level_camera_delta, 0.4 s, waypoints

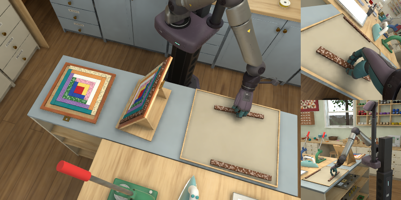R 449 985 444, 0 100 1, -24 0 -97, 17, tips 15 31 124, 24 63 126, 7 63 125, -10 40 60, -21 39 55. Base. Camera 1894, 1 89 45, 100 -1 0

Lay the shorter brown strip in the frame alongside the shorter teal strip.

R500457500500500500485t501511497i499494498m500496498r500500497l500501497 B500500500
